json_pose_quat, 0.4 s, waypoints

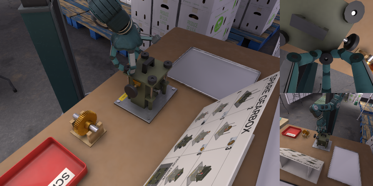R 187 -359 161, 0 0 -100, -77 -64 0, 22, tips 0 -20 151, 17 10 151, -16 9 150. Base. Camera 120 -893 571, 14 69 -70, 98 -19 1
{"arm": {"position": [0.187, -0.359, 0.161], "rotation": [0.002, -0.906, 0.422, -0.001], "gripper": 0.022, "thumb": [0.000, -0.020, 0.151], "index": [0.017, 0.010, 0.151], "middle": [-0.016, 0.009, 0.150]}, "base": [0.000, 0.000, 0.000]}

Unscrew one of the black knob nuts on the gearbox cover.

{"arm": {"position": [0.187, -0.358, 0.163], "rotation": [0.002, -0.906, 0.423, 0.000], "gripper": 0.023, "thumb": [0.000, -0.021, 0.151], "index": [0.018, 0.010, 0.151], "middle": [-0.018, 0.010, 0.151]}}
